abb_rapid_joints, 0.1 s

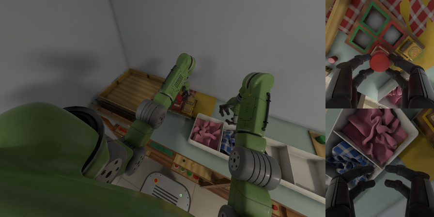R joints -5 8 88 17 118 150 81, 562 -154 137, -1 0 -100, 74 67 -1, 21, tips 18 -19 130, 18 19 131, -18 18 130, -18 -18 131. L joints -5 20 78 11 126 140 -102, 600 148 125, -1 0 -100, 60 -80 0, 38, tips 21 27 146, 18 -27 147, -18 -21 145, -18 22 146. Torso joints 669. Base. Head 26 53. Camera 103 33 668, 54 26 -80, 43 -90 0
T_ROB_R: MoveAbsJ [-5.0,8.2,88.2,16.9,118.2,150.2,80.9], vmax, fine, tool0;
T_ROB_R: g_MoveTo 21.3;
T_ROB_R: Set_thumb [18.4,-18.6,130.5];
T_ROB_R: Set_index [18.4,18.7,130.8];
T_ROB_R: Set_middle [-18.4,17.9,130.5];
T_ROB_R: Set_ring [-18.4,-18.1,130.5];
T_ROB_L: MoveAbsJ [-5.5,19.8,77.6,11.4,126.0,140.0,-101.7], vmax, fine, tool0;
T_ROB_L: g_MoveTo 38.4;
T_ROB_L: Set_thumb [20.6,27.0,145.9];
T_ROB_L: Set_index [18.4,-27.4,146.6];
T_ROB_L: Set_middle [-18.4,-20.9,145.0];
T_ROB_L: Set_ring [-18.4,22.3,145.5];
Set_torso [669.1];
Set_base [0.0,0.0,0.0];
Set_head [25.7,52.6];

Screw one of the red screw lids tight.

T_ROB_R: MoveAbsJ [2.2,12.5,84.7,15.6,119.4,148.3,75.0], vmax, fine, tool0;
T_ROB_R: g_MoveTo 21.5;
T_ROB_R: Set_thumb [18.4,-18.6,130.4];
T_ROB_R: Set_index [18.4,19.2,130.5];
T_ROB_R: Set_middle [-18.4,17.9,130.1];
T_ROB_R: Set_ring [-18.4,-17.8,130.2];
T_ROB_L: MoveAbsJ [-9.9,21.9,78.7,10.8,121.9,145.5,-93.6], vmax, fine, tool0;
T_ROB_L: g_MoveTo 40.6;
T_ROB_L: Set_thumb [20.1,28.8,145.2];
T_ROB_L: Set_index [18.4,-28.3,145.6];
T_ROB_L: Set_middle [-18.4,-23.1,144.9];
T_ROB_L: Set_ring [-18.4,24.1,144.5];
Set_base [0.0,-0.2,0.0];
